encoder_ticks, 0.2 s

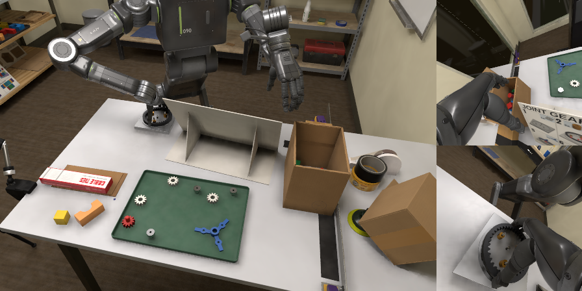R joints 60 66 -103 126 94 -64 -95, 155 -227 32, -2 -1 -100, -83 56 1, 96, tips 16 -25 117, 21 113 120, 4 115 121, -12 111 120, -28 106 101. L joints 72 4 -30 76 19 -103 29, 621 83 351, 0 0 -100, -100 0 0, 96, tips 15 12 123, 21 -106 124, 4 -106 125, -13 -107 122, -28 -104 102. Torso joints 306. Base. Camera 1291 -379 871, -69 28 -67, 36 93 2
2727,2804,879,3477,3116,1318,967,96,16,-25,117,21,113,120,4,115,121,-12,111,120,-28,106,101,2862,2095,1707,2910,2269,880,2374,96,15,12,123,21,-106,124,4,-106,125,-13,-107,122,-28,-104,102,306,0,0,2048

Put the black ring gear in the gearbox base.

2727,2803,878,3475,3113,1315,970,96,11,-9,122,20,100,124,5,101,124,-10,97,124,-29,107,101,2862,2095,1707,2910,2269,880,2374,96,15,12,123,21,-106,124,4,-106,125,-13,-107,122,-28,-104,102,306,0,0,2048
